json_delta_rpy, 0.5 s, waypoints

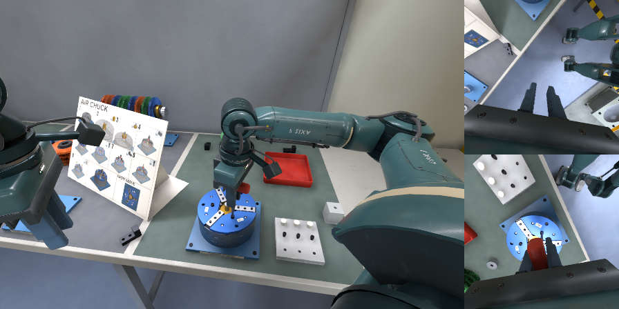R 381 -271 150, 4 2 -100, -46 89 0, 17. L 399 31 259, 0 0 -100, -96 27 0, 22. Base. Head -37 34. Camera 100 -53 522, 66 -50 -57, -60 -80 0

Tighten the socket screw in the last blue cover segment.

{"right": {"position": {"x": 0.2, "y": 2.3, "z": -1.1}, "rotation": {"roll": 0.1, "pitch": -0.3, "yaw": -45.6}, "grip": 0.00}, "left": {"position": {"x": 0.0, "y": 0.0, "z": 0.1}}}
